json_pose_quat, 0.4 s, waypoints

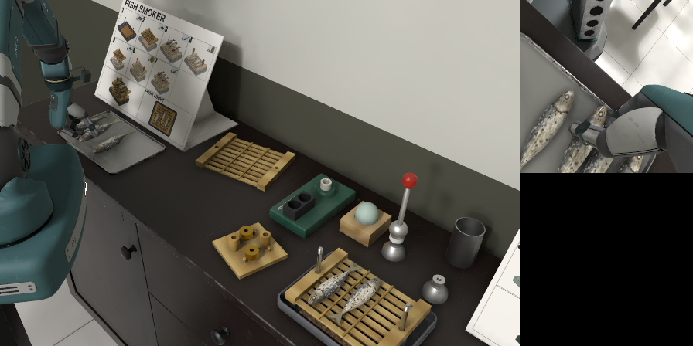R 77 566 883, 49 34 -80, -65 -46 -60, 0, tips 52 42 119, 20 50 122, 5 40 64. Base. Camera 343 -625 1597, 12 79 -60, 99 -15 1
{"arm": {"position": [0.077, 0.566, 0.883], "rotation": [0.280, -0.842, 0.436, -0.147], "gripper": 0.000, "thumb": [0.052, 0.042, 0.119], "index": [0.020, 0.050, 0.122], "middle": [0.005, 0.040, 0.064]}, "base": [0.000, 0.000, 0.000]}

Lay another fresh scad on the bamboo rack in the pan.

{"arm": {"position": [0.101, 0.568, 0.908], "rotation": [0.261, -0.788, 0.529, -0.178], "thumb": [0.044, 0.048, 0.119], "index": [0.020, 0.047, 0.121]}}
